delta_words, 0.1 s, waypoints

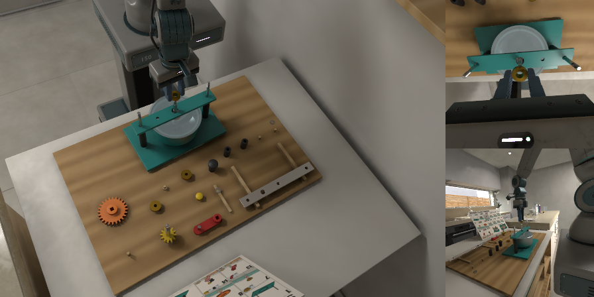R -45 749 582, 0 100 0, -84 0 -55, 27. Base. Camera 954, 9 87 49, 99 -11 0

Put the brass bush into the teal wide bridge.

R down 12 tipaway 0 close 27 B500500501
